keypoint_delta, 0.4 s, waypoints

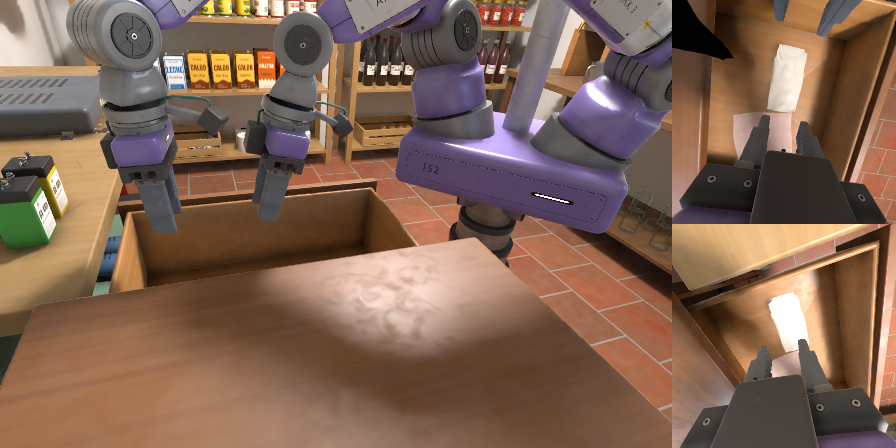R -213 289 450, 6 100 1, -19 0 98, 38. L -86 289 492, -23 97 -8, -31 0 95, 38. Camera 1137, 3 54 84, 100 -6 0

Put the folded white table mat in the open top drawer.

R499498500501501502501501502 L500499500501499500501499500
